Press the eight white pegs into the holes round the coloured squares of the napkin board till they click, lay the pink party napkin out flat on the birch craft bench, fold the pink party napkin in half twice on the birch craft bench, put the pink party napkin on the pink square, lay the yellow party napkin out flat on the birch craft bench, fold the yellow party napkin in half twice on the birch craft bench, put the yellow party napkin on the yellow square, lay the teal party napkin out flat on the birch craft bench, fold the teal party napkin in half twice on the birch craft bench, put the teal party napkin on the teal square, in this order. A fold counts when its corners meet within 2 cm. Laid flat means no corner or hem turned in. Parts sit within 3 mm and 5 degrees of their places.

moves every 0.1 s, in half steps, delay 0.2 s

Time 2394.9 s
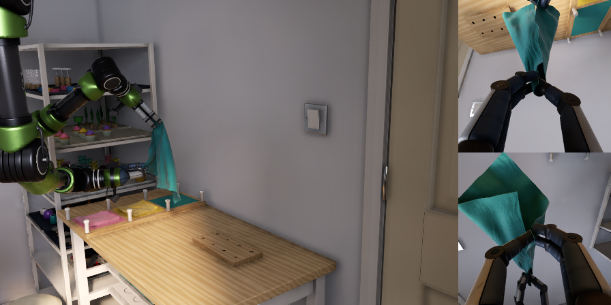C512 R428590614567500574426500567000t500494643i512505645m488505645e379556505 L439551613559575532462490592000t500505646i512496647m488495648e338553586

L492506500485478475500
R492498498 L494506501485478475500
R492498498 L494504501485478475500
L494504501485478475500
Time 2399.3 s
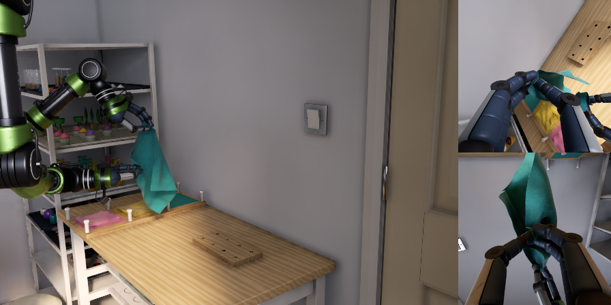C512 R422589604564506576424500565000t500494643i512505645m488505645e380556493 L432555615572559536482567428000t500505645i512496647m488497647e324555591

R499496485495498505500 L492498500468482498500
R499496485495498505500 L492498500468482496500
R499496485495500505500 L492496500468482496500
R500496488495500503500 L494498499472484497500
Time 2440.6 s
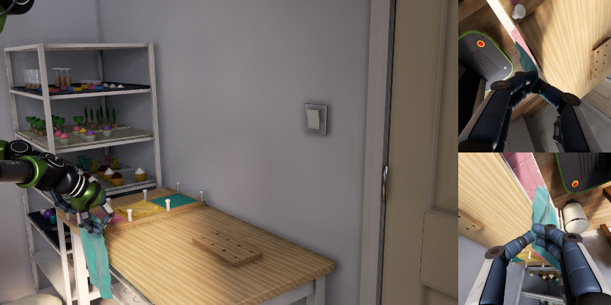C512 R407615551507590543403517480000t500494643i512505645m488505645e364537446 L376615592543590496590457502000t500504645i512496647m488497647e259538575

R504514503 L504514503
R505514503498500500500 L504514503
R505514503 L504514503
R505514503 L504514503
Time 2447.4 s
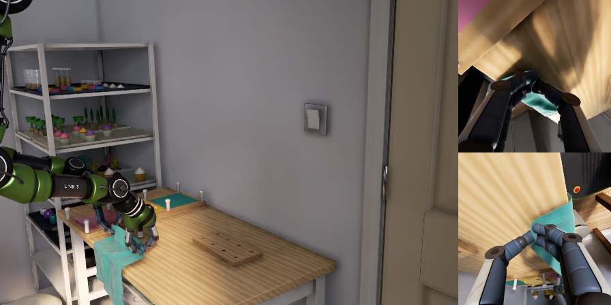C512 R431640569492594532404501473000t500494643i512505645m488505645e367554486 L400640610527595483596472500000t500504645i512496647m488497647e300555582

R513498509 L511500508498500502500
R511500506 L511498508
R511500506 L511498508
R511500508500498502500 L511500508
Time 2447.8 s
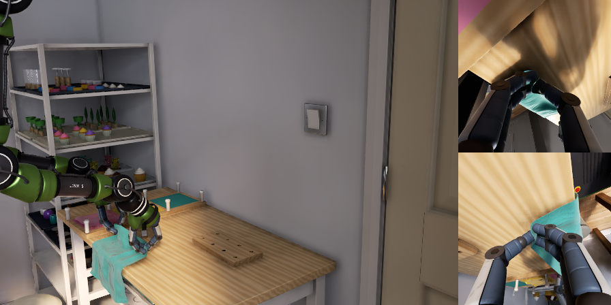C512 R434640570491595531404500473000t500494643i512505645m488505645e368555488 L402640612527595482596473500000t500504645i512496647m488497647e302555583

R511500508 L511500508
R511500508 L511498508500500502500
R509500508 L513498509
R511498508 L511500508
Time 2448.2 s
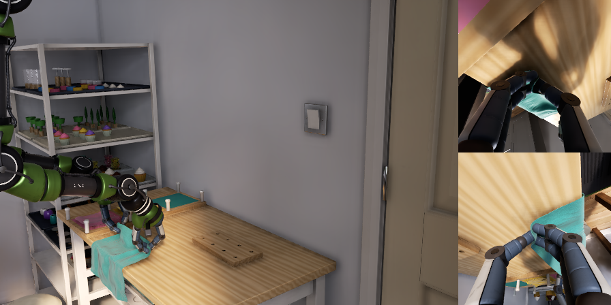C512 R436640572490595531404499473000t500494643i512505645m488505645e370555490 L404640613527595482596473500000t500504645i512496647m488497647e305556584

R511498508500500502500 L511500506
R511500508 L511500506500502500500
R509502508 L511498508
R509502508498500500500 L511500508498502502500
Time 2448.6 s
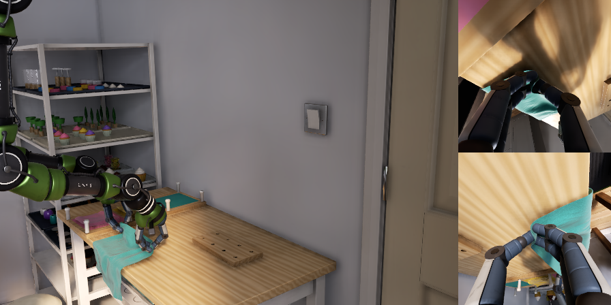C512 R438640573489595531404498472000t500494643i512505645m488505645e372555492 L406640615526595481597474500000t500504645i512496647m488497647e307556585

R510500510 L511500508
R511498508 L511500508
R509498508500498502500 L511498508
R509500506 L511498506
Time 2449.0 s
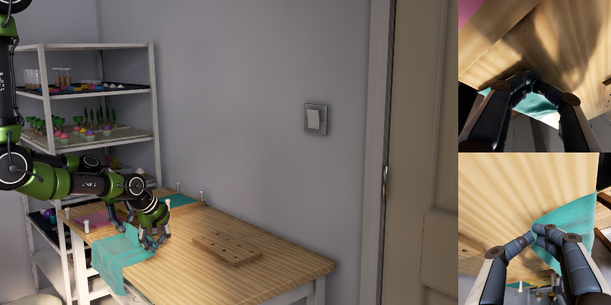C512 R439640575489595530404498472000t500494643i512505645m488505645e374556494 L408640616525595480597475499000t500504645i512496647m488497647e310556587

R511500508 L511500506500500502500
R513498509 L511500506
R513498509498500502500 L511500508
R511498506 L511498508
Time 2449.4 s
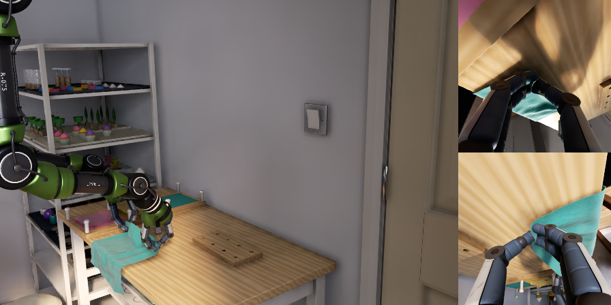C512 R441641576488595530404497472000t500494643i512505645m488505645e375556496 L410641618524595480597475499000t500504645i512496647m488497647e312556588

R509498506 L509500508
hold
hold
hold
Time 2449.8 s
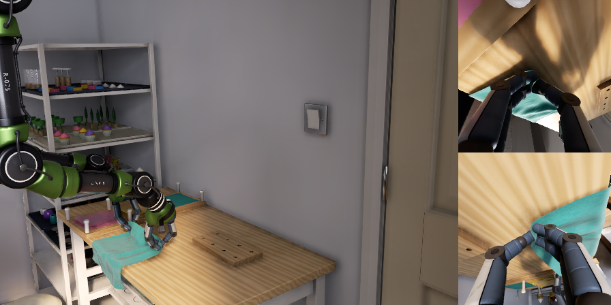C512 R443640578487595529404496472000t500494643i512505645m488505645e377556498 L412641619524595480597476499000t500504645i512496647m488497647e314556590

hold
hold
hold
hold
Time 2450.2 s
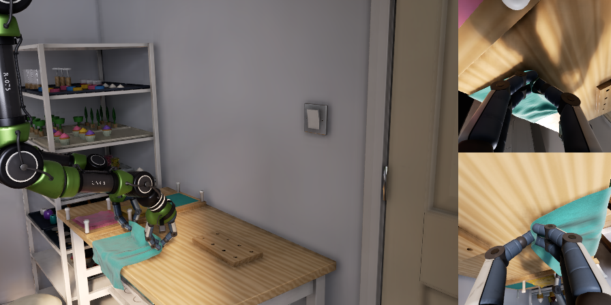C512 R443640578487595529404496472000t500494643i512505645m488505645e378556499 L413641619524595480597476499000t500504645i512496647m488497647e315556590

hold
hold
hold
hold
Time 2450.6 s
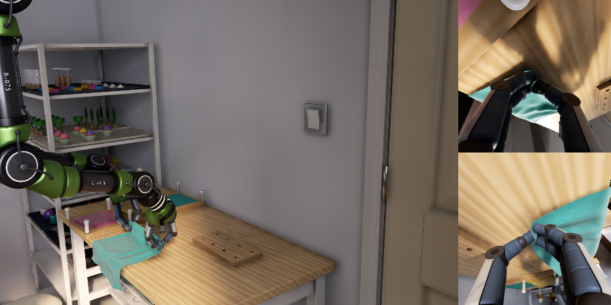C512 R443640578487595529404496472000t500494643i512505645m488505645e378556499 L413641619524595480597476499000t500504645i512496647m488497647e315556590

hold
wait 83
R502500502 L500498500
R505500505 L503498505498500502500
R509498508 L507498507
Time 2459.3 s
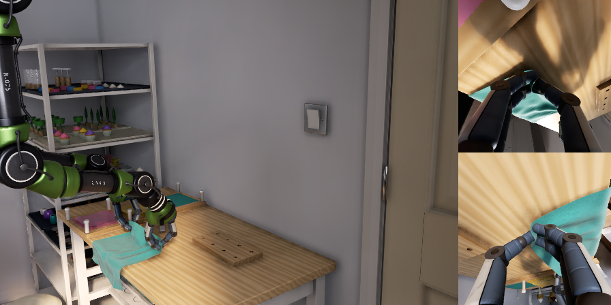C512 R443640578487595529404496472000t500494643i512505645m488505645e378556499 L413641619524595480597476499000t500504645i512496647m488497647e315556590

R511498506 L511498508
R511500506 L511498506
R511500506500500502500 L511498506
R511498508 L511498506
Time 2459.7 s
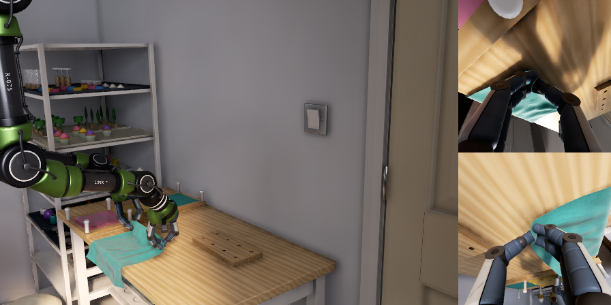C512 R445640579487595529404495472000t500494643i512505645m488505645e379556500 L414641620523595479597476500000t500504645i512496647m488497647e317556591

R511498508 L511498508500502502500
R509498508 L511498508
R511500508 L509498508
R511498508500498500500 L509498508
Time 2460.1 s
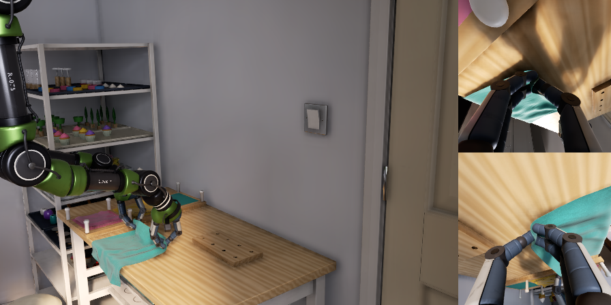C512 R447641581486595528404495472000t500494643i512505645m488505645e381556502 L416640622523595479597477499000t500504645i512496647m488497647e319556592

R511498508 L511498508
R511498508 L511498508498500500500
R511498508498500502500 L511498508
R511498508 L511498508
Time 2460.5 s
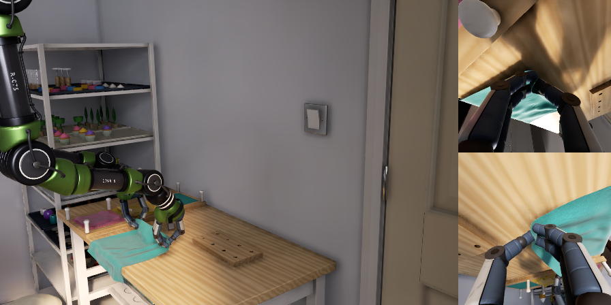C512 R449640582486595528404494471000t500494643i512505645m488505645e382556504 L418640623522595478597477499000t500504645i512496647m488497647e321556594

R511498508 L511498508500500502500
R511500508 L511498508
R511500506 L509498506
R511500506 L511498506
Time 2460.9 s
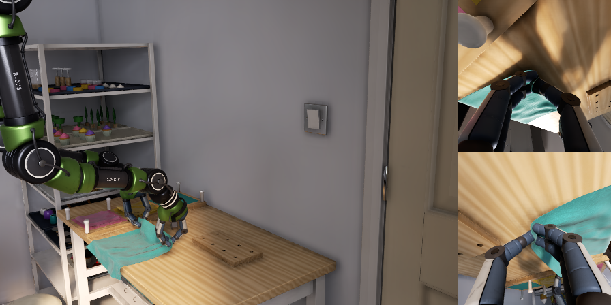C512 R451640584485595527405493471000t500494643i512505645m488505645e385556506 L420640625522595477597478499000t500504645i512496647m488497647e324555596

R511498506500498502500 L511498508
R511500508 L511498508498500500500
R511500508 L511500508498500502500
R511500506 L511500508
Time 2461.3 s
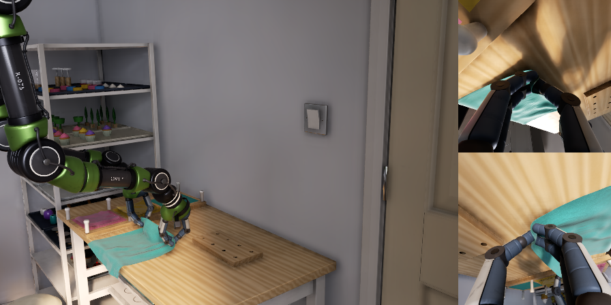C512 R453641585484595527405493471000t500494643i512505645m488505645e387555508 L422640626521595477598478499000t500504645i512496647m488497647e326555597

R511500506 L511500508500502502500
R509500506500500502500 L509500508
R509498508 L511500508
R511498508498500502500 L511500508
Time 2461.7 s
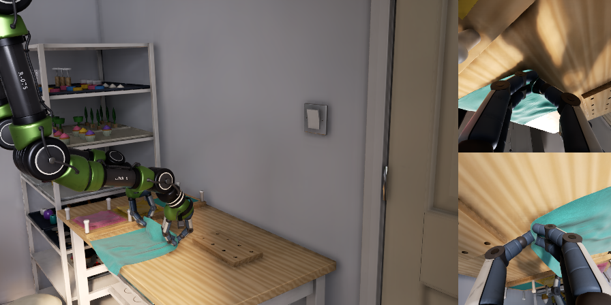C512 R455641586484595527405492470000t500494643i512505645m488505645e389555510 L424641628520595476598479499000t500504645i512496647m488497647e329554599

R511500508 L511500508498500502500
R511500508 L509500508
R511498508 L511498508
R513498509500498502500 L511498508
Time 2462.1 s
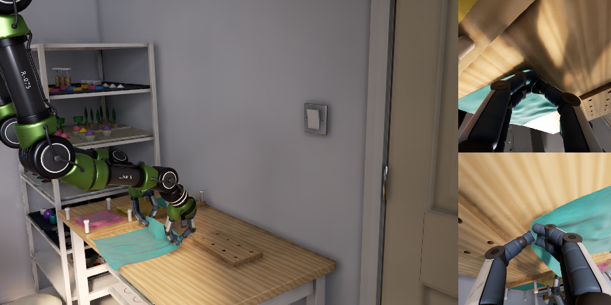C512 R457641588483595526405491470000t500494643i512505645m488505645e391555512 L426641629519595476598480499000t500504645i512496647m488497647e332553601

R511500508 L509498506500500502500
R509500506 L509500506
hold
R502498500
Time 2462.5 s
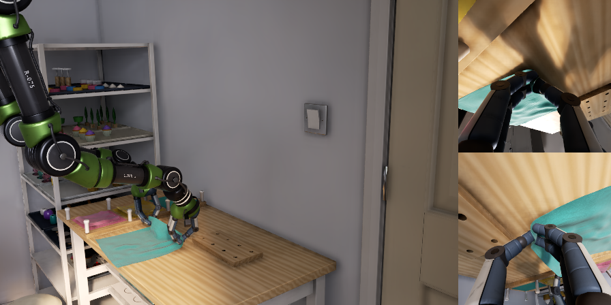C512 R459641590482595525405490470000t500494643i512505645m488505645e394554514 L428641631519595475598480499000t500504645i512496647m488497647e334552603

R500498500
hold
hold
hold
hold
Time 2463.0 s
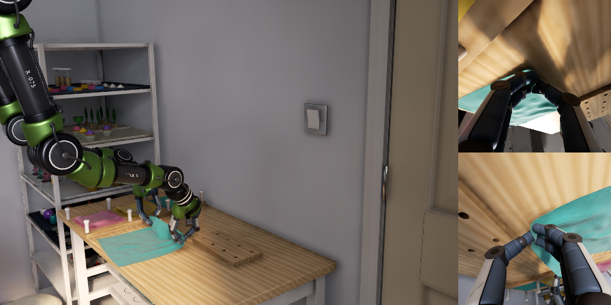C512 R459641590482595525405490469000t500494643i512505645m488505645e395554515 L428641631518595475598481499000t500504645i512496647m488497647e336552604

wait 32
R500500500500502498500
R502500500503502496500 L498502500
R504500501503502495500 L498504500
R505498503505502493500 L498506500
R507498504506504491500 L498506502
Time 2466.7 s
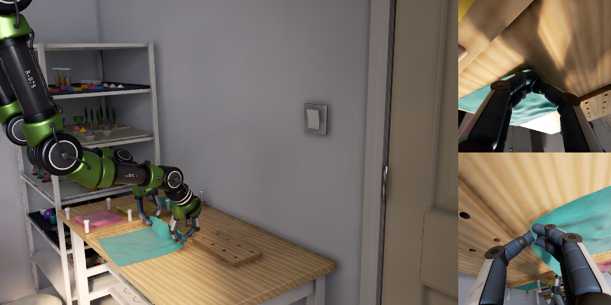C512 R460641590483595526405491470000t500494643i512505645m488505645e395554515 L428641631518595475598481499000t500504645i512496647m488497647e336552604

R507498505506504491500 L498506502
R507498504505504493500 L498506502
R505498503503502495500
R504498501
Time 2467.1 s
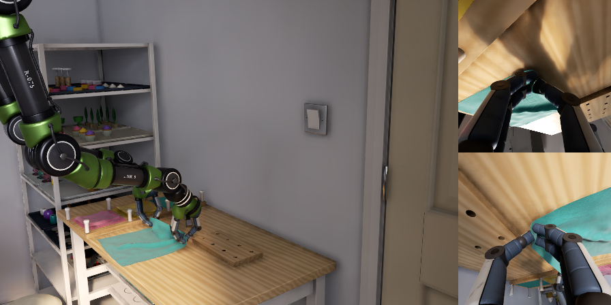C512 R461641591488595529404496472000t500494643i512505645m488505645e394554514 L428643631518595475598481499000t500504645i512496647m488497647e337552604

hold
hold
hold
hold
hold
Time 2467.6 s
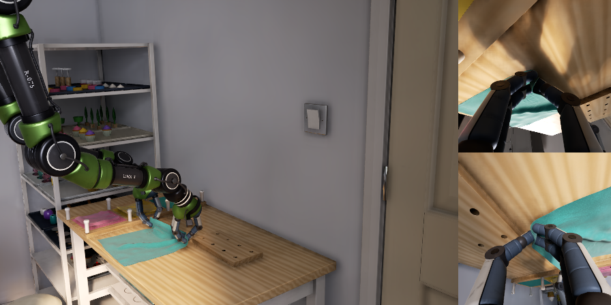C512 R462641592490595530404498472000t500494643i512505645m488505645e394554514 L428643632518595475598481499000t500504645i512496647m488497647e337552604

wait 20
R500498498 L500498500
R504498501t500500499i500501499m500501499 L502498500t500497497i500503497m500502497
R506498501t500489502i500512502m500512501 L506498501500502498500t500512500i500489499m500488499
R508496502502500498500t500481502i500519502m500519501 L507498504t500521500i500479499m500479499
R506496501t500481502i500518502m500519501 L509496504t500523501i500478500m500477500
R506496501t500488501m500512500 L509496504t500515500i500485500m500484500
R506496501m500505500 L509496504t500506500m500493500
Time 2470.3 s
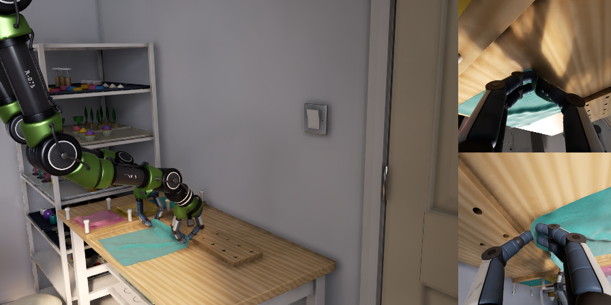C512 R463641592490595530404499472011t500485644i512514646m488514646e394554515 L429643632519595475598480498007t500513645i512488646m488489646e338551605

R506496501 L509496504i500498500
R506498501 L508496502
R506498501
L502498498
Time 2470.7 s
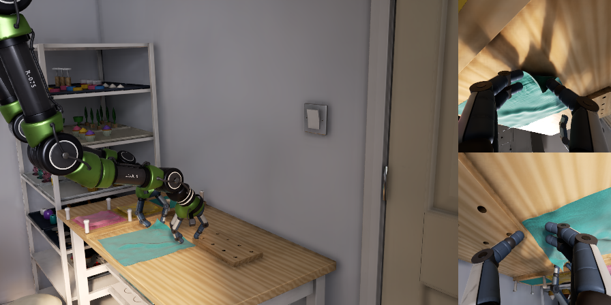C512 R464641592490595531404499472034t500474645i512525647m488525646e395554515 L431643633519595475598480498036t500527645i512474646m488474646e340550606

hold
hold
hold
hold
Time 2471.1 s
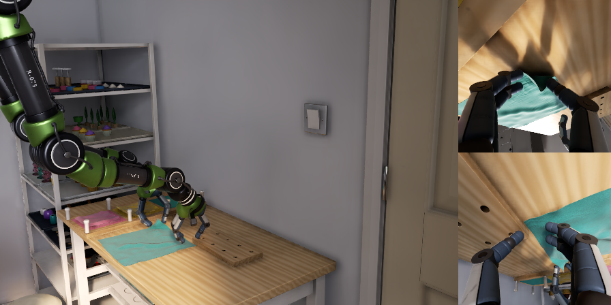C512 R465641593490595531404499472034t500474645i512525647m488525646e396553516 L432642633519595475598480498036t500527645i512474646m488474646e341550607

hold
hold
R498498500 L496498499
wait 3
L498498498
Lt500505500i500495500m500495500
R498492500 L500494500t500507500i500493500m500493500
R498486500 L502488502
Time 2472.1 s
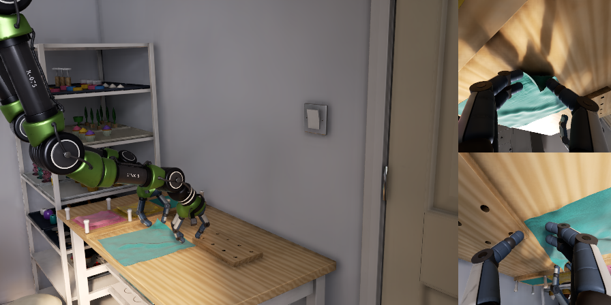C512 R465640593490595531404499472034t500474645i512525647m488525646e396553516 L432642633519595475598480498036t500527645i512474646m488474646e340550607

R498480498 L504480503
R498476498 L505476503500498500500
R497474495 L505474503
R493474493 L505474503
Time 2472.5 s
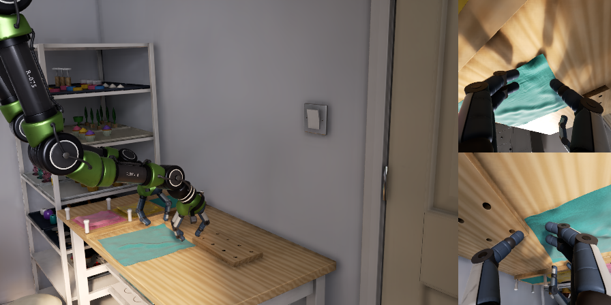C512 R465638593490595531404499472034t500474645i512525647m488525646e395554515 L432641634519595475598480498049t500534645i512467646m488467646e340550606

R491474492 L504474501
R489474492 L502472498
R487476491 L500472498
R485478491 L499472496
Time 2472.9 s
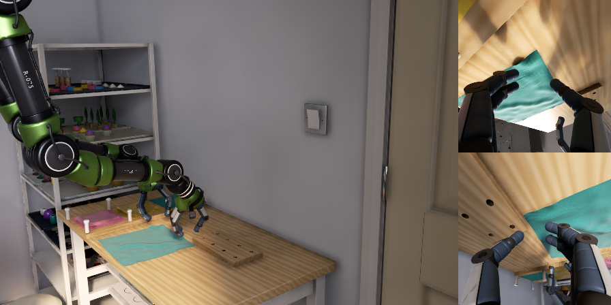C512 R464634592490595531404499472034t500474645i512525647m488525646e393554513 L433637634519595475598480499050t500534645i512467646m488467646e339551606

R487476491 L499474496500500502500
R487474493 L497476495
R487478493 L498480498
R489484494 L498484498
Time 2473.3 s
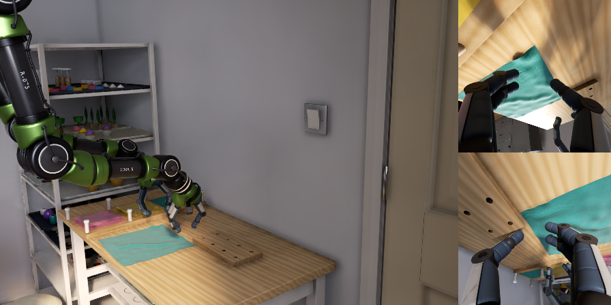C512 R462630591490595531404499472034t500474645i512525647m488525646e390555511 L433632634518595475598481499050t500534645i512467646m488467646e337551604

L498490498
hold
L498496500
hold
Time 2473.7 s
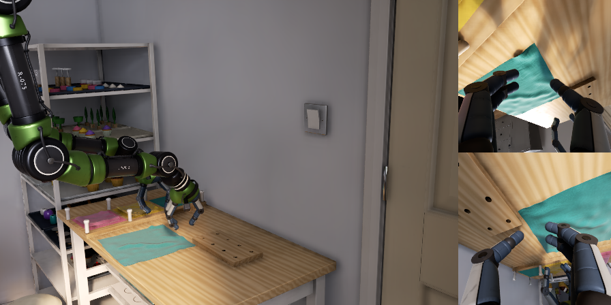C512 R461628590490595531404499472034t500474645i512525647m488525646e389555509 L433630633518595475598481499050t500534645i512467646m488467646e337552604

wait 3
R495498495t500492500i500508500m500508500 L496496499508504500500t500501500i500499500m500499500
R491496492500500498500t500491500i500509500m500509500 L492494500518510500500
R486496487499500496500 L489490502529516498500
R483494484499498496500 L487488504537520499500
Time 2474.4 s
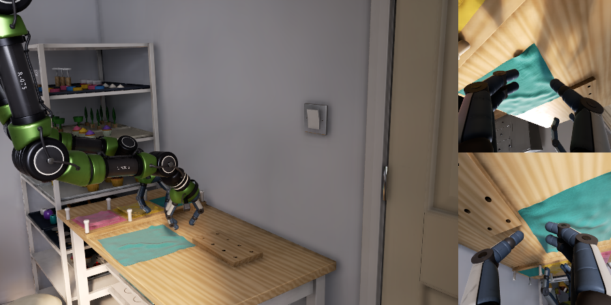C512 R461628590490595531404499472037t500473645i512526647m488526646e388555509 L433630634518595476598481498050t500534645i512467646m488467646e336552604

R481494484499498494500 L487486504541524500500
R483494482499498494500 L487488504543526500500
R483496482499498494500 L489488504543526500500
R483494484499498496500 L489490504541526500500
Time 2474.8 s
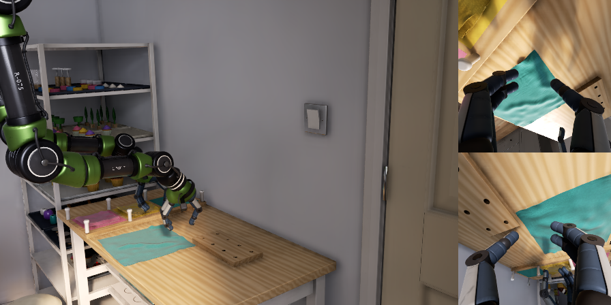C512 R459627587492595531404501472052t500465645i512534647m488534646e385556507 L431628635517598493597482484051t500535645i512466646m488466646e332553600

R481496484499496496500 L491488504541526500500
R481494484499496494500 L489490504541526500500
R481496482 L489488504543526500500
R481496482499498494500 L489488504543526500500
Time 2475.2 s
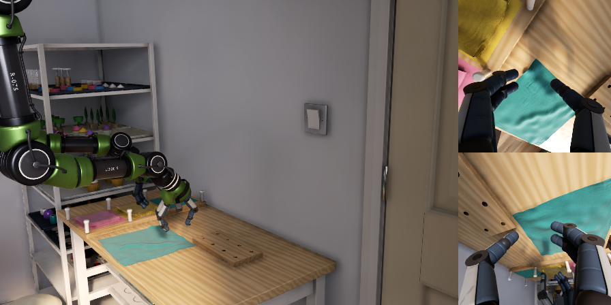C512 R456627585495595530405504470052t500465645i512534647m488534646e382556503 L430626636517598514593489466051t500535645i512466646m488466646e328554597

R481498482499498496500 L489488502540528502500
R481500484499498496500 L491486502540528502500
R482498486499498494500 L492486500540528502500
R482498486499498494500 L492484500540528502500
